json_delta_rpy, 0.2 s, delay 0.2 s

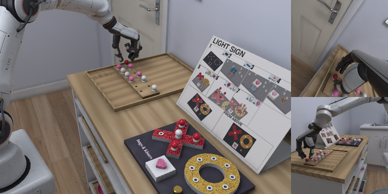R 731 297 65, 0 0 -100, 99 -17 0, 31, tips 21 41 176, 33 92 178, 9 93 178, -14 57 94, -30 56 84. Base. Camera 51 -742 639, 51 67 -54, 79 -61 0

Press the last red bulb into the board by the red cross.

{"arm": {"position": {"x": 0.9, "y": 0.9, "z": -4.4}}}
